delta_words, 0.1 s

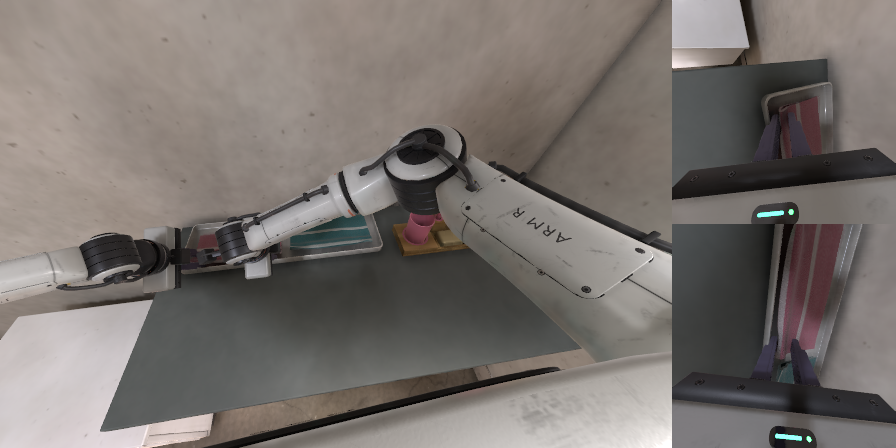R -180 517 357, -8 85 52, -12 -53 84, 26. L -371 519 327, -7 85 52, -12 -52 84, 17. Base. Head -11 49. Camera 545, 0 75 66, 100 0 0

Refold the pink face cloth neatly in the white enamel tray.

R left 1 up 2 away 3 tipaway 0 open 10 L left 1 up 3 away 5 tipaway 0 open 16 B500500500
